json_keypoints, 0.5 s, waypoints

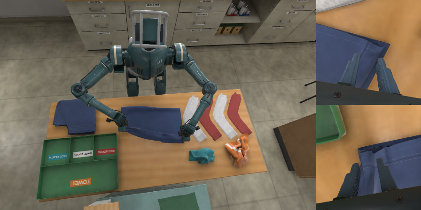R 452 -218 68, 0 1 -100, -100 0 0, 30. L 562 206 66, 0 -1 -100, 100 0 0, 30. Base. Camera 806 -107 1323, -37 12 -92, 12 99 8
{"right": {"points": [452.0, -218.5, 187.6, 476.9, -217.9, 67.6, 426.8, -218.0, 67.7]}, "left": {"points": [562.4, 206.7, 185.8, 586.8, 206.0, 65.7, 537.0, 206.1, 65.9]}, "base": [0.0, 0.0, 0.000]}

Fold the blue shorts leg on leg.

{"right": {"points": [442.4, -218.1, 145.9, 466.7, -218.1, 25.8, 416.5, -217.9, 26.1]}, "left": {"points": [551.7, 205.6, 144.5, 576.3, 205.9, 24.4, 526.5, 206.0, 24.5]}, "base": [0.1, 0.0, 0.000]}
